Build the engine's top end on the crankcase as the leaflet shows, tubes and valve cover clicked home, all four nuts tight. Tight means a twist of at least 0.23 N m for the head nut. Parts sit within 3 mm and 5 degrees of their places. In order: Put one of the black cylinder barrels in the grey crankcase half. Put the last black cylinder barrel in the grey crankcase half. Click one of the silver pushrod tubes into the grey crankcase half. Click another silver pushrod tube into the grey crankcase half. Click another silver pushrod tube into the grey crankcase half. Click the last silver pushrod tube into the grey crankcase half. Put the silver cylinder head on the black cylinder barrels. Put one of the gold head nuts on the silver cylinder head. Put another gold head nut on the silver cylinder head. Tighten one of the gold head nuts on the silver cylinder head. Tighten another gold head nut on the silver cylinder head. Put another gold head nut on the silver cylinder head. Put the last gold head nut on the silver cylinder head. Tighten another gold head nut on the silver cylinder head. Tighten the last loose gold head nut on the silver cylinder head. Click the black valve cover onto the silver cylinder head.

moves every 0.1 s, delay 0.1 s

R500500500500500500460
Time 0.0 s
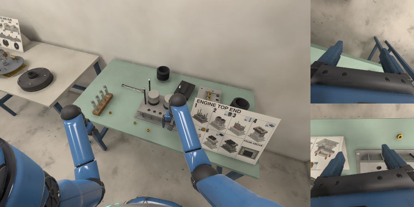C552 R524689355500600500401500517094e544644279 L411688339500600500402500517094e441654270

R506495498501502500460
R517488496503505499460
R528482494504507499500
R536476492505510499500
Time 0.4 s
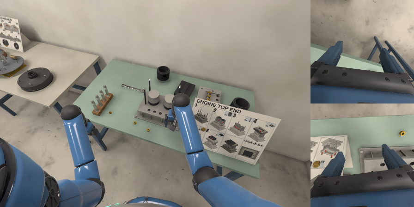C552 R529685354500600503402500521090e545646277 L411689339500600500402500517094e442654270

R541473492507511499460
R542473494510511499468
R542473496511512500500
R543473498510512500500
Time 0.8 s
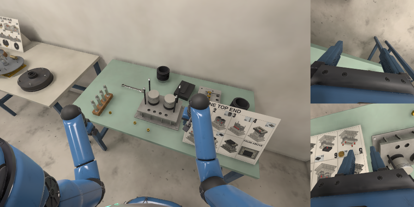C552 R549672351502598518408495539036e552650270 L411689339500600500402500518094e441654270

R544474500510511499500
R545474503509511499500
R546474506508511499500
R546475508507510499500
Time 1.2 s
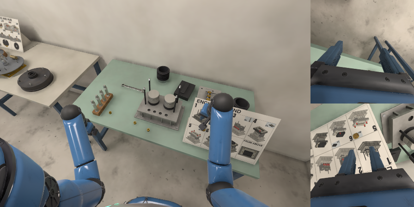C552 R569661352507595531416489553036e558650269 L411689339500600500402500517094e441654270

R545476510506510499500
R545478511504510499500
R545479513503509499500
R544479516503509499500
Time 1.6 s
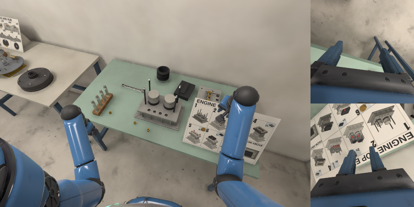C552 R589651357513592536425486564036e565646276 L411689339500600500402500518094e441654270

R543479517502509500500
R543479516501508501500
R543479515501508501500
R542480514501508501500
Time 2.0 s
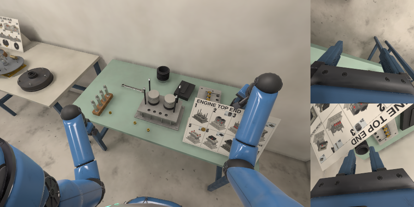C552 R606643364516592536432484572036e573640284 L411689339500600500402500518094e441654270

R535483512502507501500
R526487509503505501500
R515492505502503500500
R505496502
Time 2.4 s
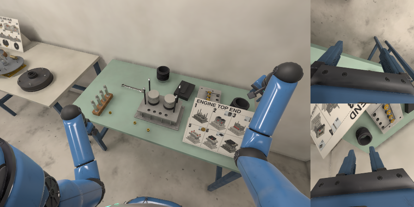C552 R620636369518591537440480577036e582632291 L411689339500600500402500518094e441654270

hold
hold
hold
B502498501
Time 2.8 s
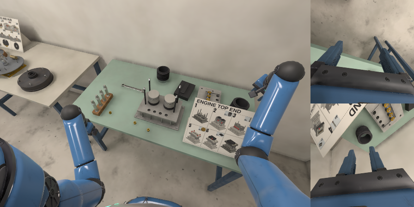C552 R620636369518591537440480578036e582632292 L411689339500600500402500517094e441654270

B507494502
B513488504
B519482506
B524477508
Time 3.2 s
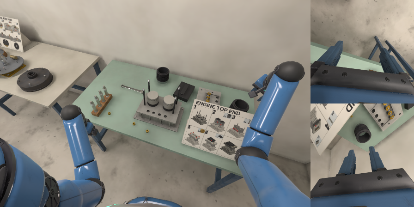C552 R621635369518591537440480578036e584632293 L412689340500600500402500517094e443654271

R504503502 B528473509
B531471510
B532471511
B531471511
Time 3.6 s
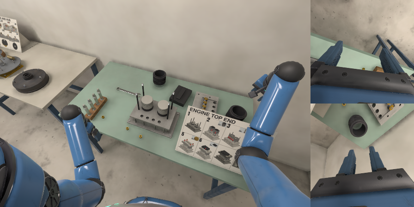C552 R620636369518591537440480578036e580632290 L411688339500600500402500518094e439654268

B529472510
B526475509
B522480507
B516485505
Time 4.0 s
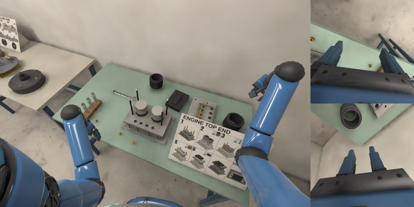C552 R620636369518591537440480578036e581632291 L411688339500600500402500518094e440654269

B510490504
B504496502
hold
hold
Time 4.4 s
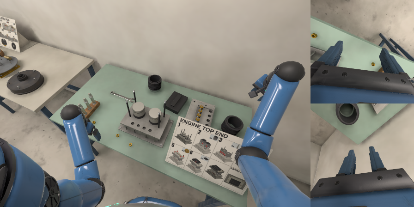C552 R620636369518591537440480578036e582632291 L411688339500600500402500518094e441654269

hold
hold
hold
hold
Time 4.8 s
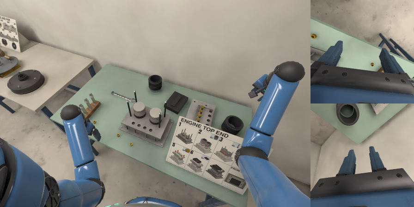C552 R620636369518591537440480578036e582632291 L411689339500600500402500517094e441654270

hold
hold
hold
R499513499497500502500
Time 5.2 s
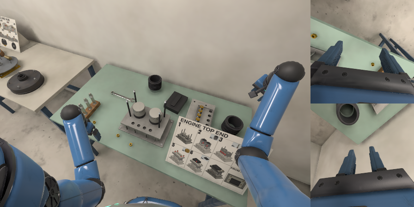C552 R620636369518591537440480578036e582632292 L411689339500600500402500517094e441654270

R500529498493500504500
R500543497489500505500
R499551497487500506500
R498554496487500507500
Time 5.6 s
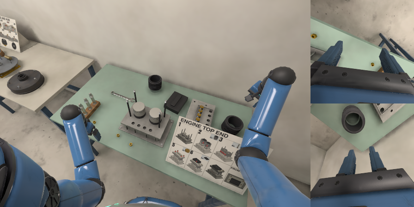C552 R620653368511597523441488580036e582632291 L411688339500600500402500518094e441654270

R497553495487500507500
R498550496487500506500
R498546496488500506500
R499536498492500504500
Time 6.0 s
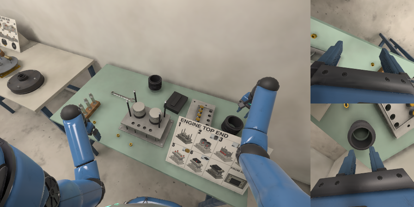C552 R619676366501600503442498581036e584629294 L411689339500600500402500517094e441654270

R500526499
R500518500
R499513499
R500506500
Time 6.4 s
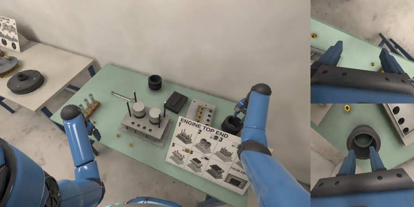C552 R619685366500600500442500581036e584628295 L411689339500600500402500518094e441654270

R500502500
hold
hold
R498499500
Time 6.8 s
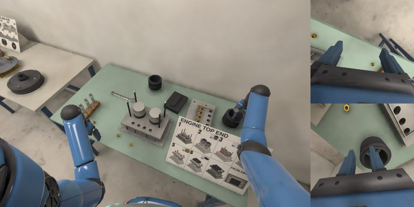C552 R619686366500600500442500581036e584628295 L411689339500600500402500518094e441654270

R490495499
R479491499
R469488499
R465487499
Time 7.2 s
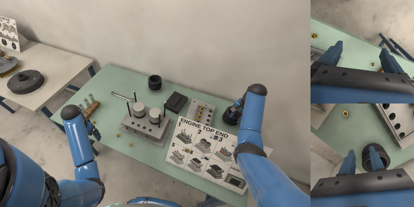C552 R611682366500600501442500581036e579632293 L411688339500600500402500517094e441654270

R470489499500500500500
R479492499
R490496500
hold
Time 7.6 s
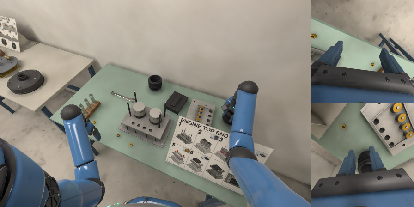C552 R601679365500600501442500582036e575634292 L411689339500600500402500517094e442654270

hold
R500499499
hold
hold
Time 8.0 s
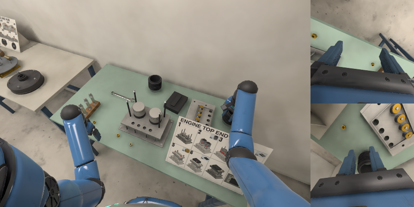C552 R601679365500600501442500582036e574634291 L411689339500600500402500518094e441654270

R500500500 B501499500
B505493500
B512483500
B519473500
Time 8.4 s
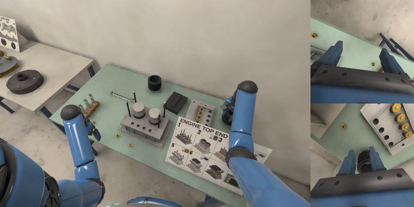C552 R602678366500600501442500581036e575634292 L412689340500600500402500517094e442654270

B524468500
B525467500
B522470500
B515479500
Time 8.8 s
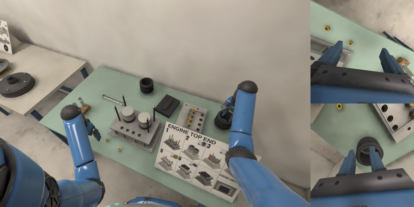C552 R600680365499600500442499582036e572634290 L410688339499600500402500518094e439654269

B506491500
hold
hold
hold
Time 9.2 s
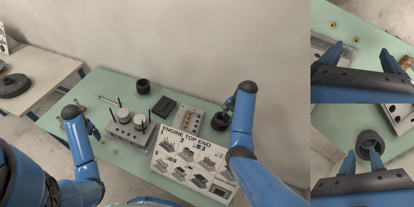C552 R601678366500600501442499581036e576634292 L411689340500600500402500517094e442654270

hold
hold
hold
hold
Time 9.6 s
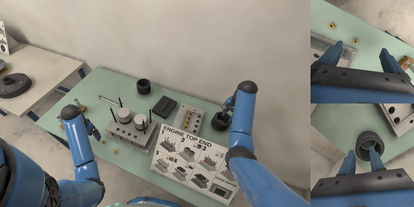C552 R601679365500600500442500582036e574634291 L410688339500600500402500518094e440654269

hold
hold
R498505500
R499512502
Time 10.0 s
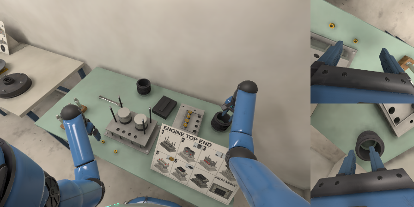C552 R601680366500600501442499581036e575634292 L411689339500600500402500517094e442654270

R500514502
R500512501
R499510500
R499508499
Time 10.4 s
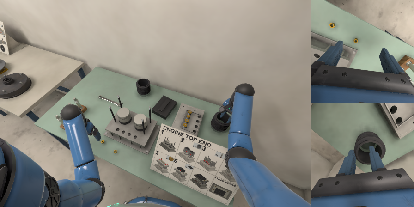C552 R600685366500600500442500581036e574635291 L411688339500600500402500518094e441654270

R499505499
hold
hold
hold
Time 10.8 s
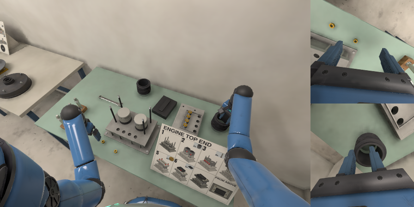C552 R600687366500600501442500581036e574635291 L411689339500600500402500517094e441654270

hold
hold
R501499500
hold
hold
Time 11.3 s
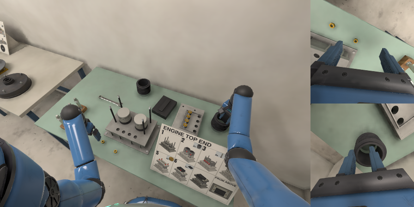C552 R601687366500600501442500582036e574635291 L411689339500600500402500517094e441654270

hold
R504499509
R507499517
R508499519
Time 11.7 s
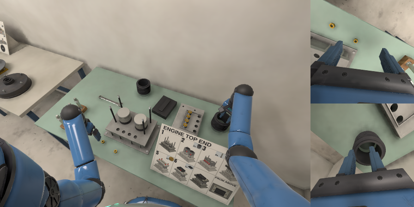C552 R602686370500600500442500582036e576631295 L411688339500600500402500517094e441654270

R507500517
R504499510
hold
hold
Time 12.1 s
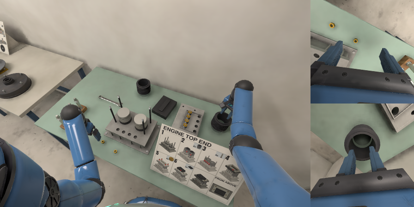C552 R604687374500600500442500582036e577626299 L411689339500600500402500517094e441654270

hold
R500500500
R500504501
R500511500
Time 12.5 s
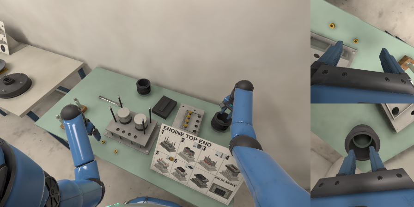C552 R604687374500600501442499581036e577626300 L411689339500600500402500518094e441654270

R500517499500499500508
R500519499
R500518499500500500500
R500516500
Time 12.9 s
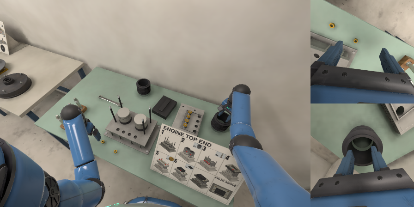C552 R604695374500600500441500581044e578626300 L411689339500600500402500518094e441654270

R500513500
R500510500
R500506500500500500528
hold
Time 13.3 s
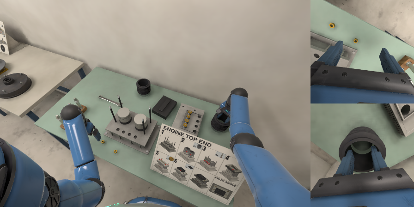C552 R604700374500600500442500581051e578625301 L411689339500600500402500517094e441654270

R501499499
R501498499
R501497499
R500496499
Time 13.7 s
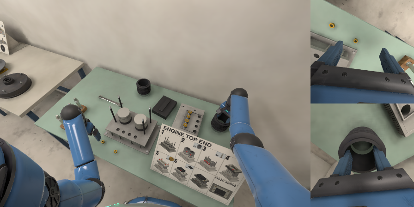C552 R604700374500600500442500581054e578625300 L411689339500600500402500517094e441654269

hold
R501495499
R501489500
R500481500
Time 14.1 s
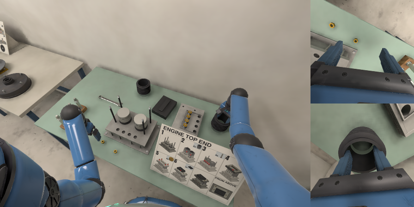C552 R604700373500600500441500581054e578625300 L411689339500600500402500517094e441654269

R500472502
R500469501
R499474500
hold
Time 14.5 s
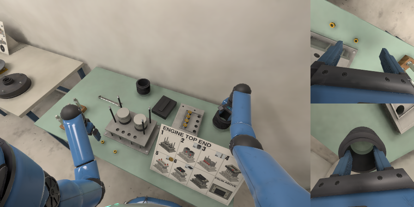C552 R604691374500600500442500581054e577626299 L411688339500600500402500517094e441654269

R499492499
hold
hold
R498481500
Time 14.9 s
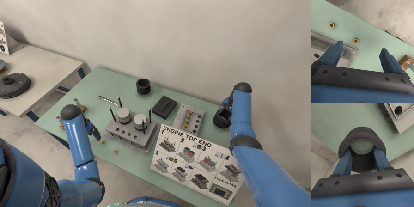C552 R604691374500600500442500581054e577626299 L411689339500600500402500517094e441654269

R493468500
R481462505501498500500
R467464508501496500500
R457467512501495500500
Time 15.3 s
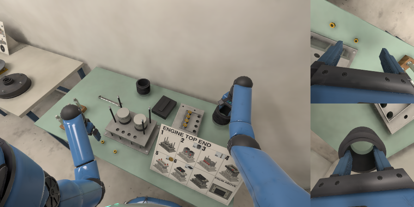C552 R598680375499600500440500580054e575626299 L411688339500600500402500517094e440654269

R454471513500495499500
R453473513500494499500
R453472513501494500500
R454472512501495501500
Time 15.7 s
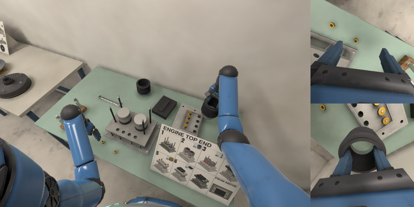C552 R577669382500600500433500574054e565624304 L411689339500600500402500517094e441654269

R455472511500495500500
R455472510500495500500
R454473509501495500500
R453473507501494500500
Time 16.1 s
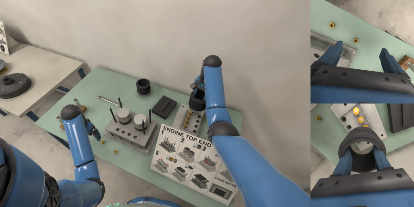C552 R557659387500600500427500569054e555618309 L411689339500600500402500517094e441654269

R452473504500494500500
R453473500500495500500
R453473497502495500500
R452473494505495501500
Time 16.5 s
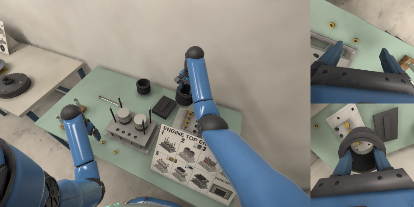C552 R536651388500600501422500562054e545613312 L411689339500600500402500517094e441654269

R452473492508495502500
R452475490509495502500
R452475490510495503500
R453475487510495504500
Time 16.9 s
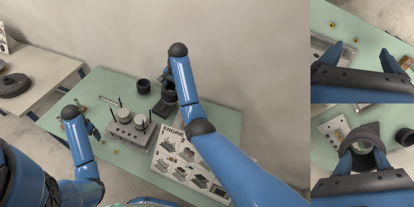C552 R515642386496599513418489556054e535617308 L411689339500600500402500517094e441654269

R454475485509495504500
R454475484508496503500
R453475484506496503500
R453474484505495503500
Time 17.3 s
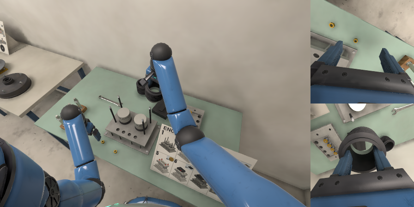C552 R494634380490597524415480548054e526619303 L411689339500600500402500517094e441654269

R454474483504495503500
R455477483502494502500
R457482484499494501500
R465496484494496498500
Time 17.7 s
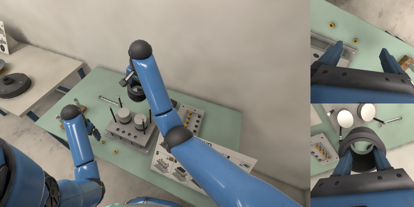C552 R476627374486596525412476541054e519616302 L411689339500600500402500517094e441654269

R476512486490498494500
R489521490487499492500
R498521494487500492500
R503523496492500495500
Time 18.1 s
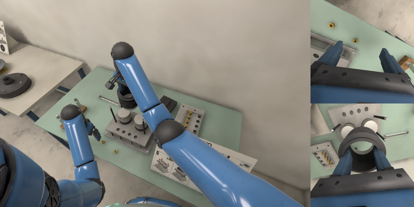C552 R467635370495600507409493541054e511608303 L411689339500600500402500517094e442654269

R502524497497500498500
R502521497499500499500
R501515497499500499500
R501510497
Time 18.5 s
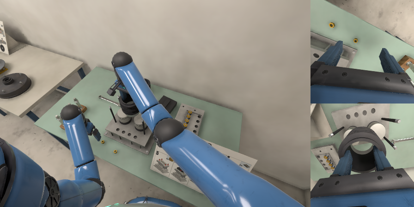C552 R467649369500600501409499542054e510607303 L411689339500600500402500518094e441654269

R501506498
R501501499
hold
hold
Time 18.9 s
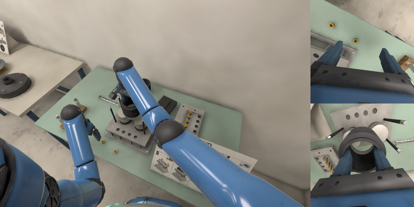C552 R468652369500600500409499542054e511608303 L411689339500600500402500517094e442654269

hold
hold
hold
hold
R500493498
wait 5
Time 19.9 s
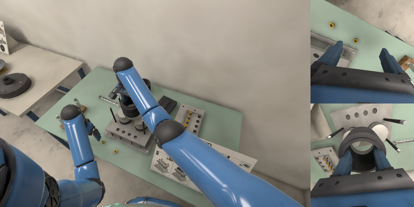C552 R468652369500600500409499542054e511608303 L411689339500600500402500517094e441654269

hold
R508496494
R516498490
R521499488
R520499489
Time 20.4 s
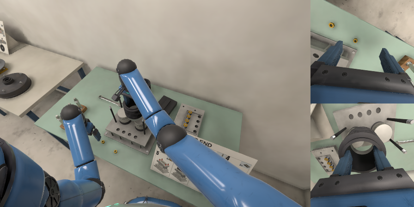C552 R472653366500600500409499542054e513612301 L411689339500600500402500517094e442654269

R515502491
R509504494
R503506497
R500508499
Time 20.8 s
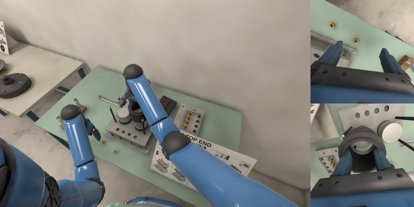C552 R478658364499600501409499542054e517620298 L411689339500600500402500517094e441654269

R500509499
R501509498
R501513498
R501518498
